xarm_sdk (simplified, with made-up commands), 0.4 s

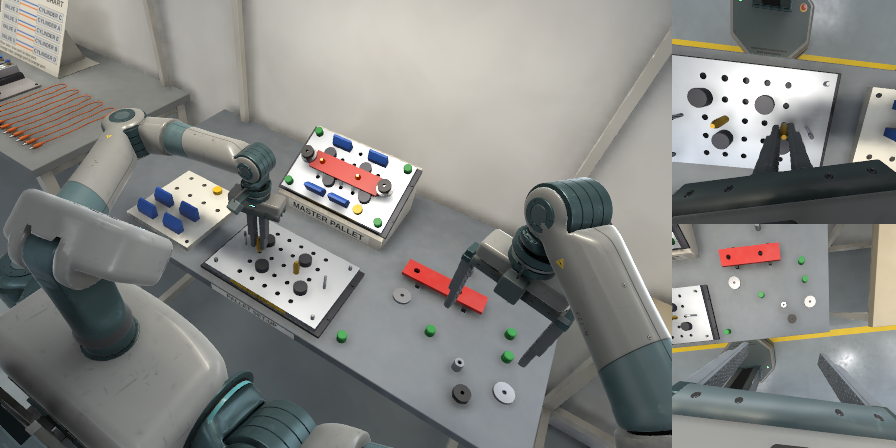R 402 -422 312, 0 0 -100, -25 -97 0, 128. L 499 134 63, 0 1 -100, -25 97 1, 15. Base. Camera -45 -347 867, 64 31 -71, 52 -85 9
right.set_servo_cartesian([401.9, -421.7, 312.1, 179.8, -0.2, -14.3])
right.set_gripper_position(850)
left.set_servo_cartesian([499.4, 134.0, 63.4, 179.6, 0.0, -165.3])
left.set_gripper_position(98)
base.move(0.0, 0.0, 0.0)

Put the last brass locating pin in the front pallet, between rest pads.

right.set_servo_cartesian([401.8, -421.7, 312.2, 179.8, -0.2, -14.3])
left.set_servo_cartesian([499.2, 134.4, 52.0, 179.6, 0.0, -165.3])
left.set_gripper_position(0)
